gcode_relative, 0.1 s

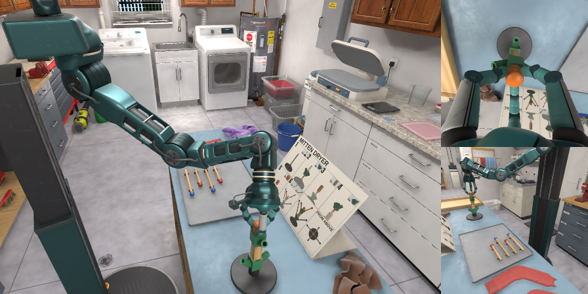R 392 -468 239, 0 0 -100, 55 83 0, 27, tips 0 -21 152, 19 11 152, -20 11 152. Base. Camera 7 -872 834, 45 73 -52, 85 -52 1

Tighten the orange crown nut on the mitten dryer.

G91 G1 X-0.1 Y0.1 Z1.2 A0.0 B0.0 C0.0 S12.9
M100 (thumb) 0.0 -12.0 6.0
M100 (index) 15.9 9.0 10.5
M100 (middle) -15.4 8.4 9.9
